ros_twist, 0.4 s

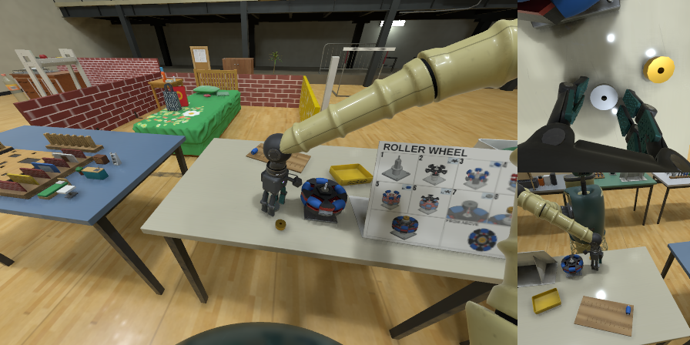R 579 -60 19, 0 0 -100, -80 60 1, 60. Base. Camera 137 -1 493, 80 -1 -60, -1 -100 0

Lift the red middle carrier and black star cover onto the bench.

twist: {linear: {x: -0.001, y: -0.002, z: 0.117}, angular: {x: -0.09, y: 0.12, z: -0.21}}
gripper: {position: 0.060}
cmd_vel: {linear: {x: 0.000, y: 0.000}, angular: {z: 0.000}}
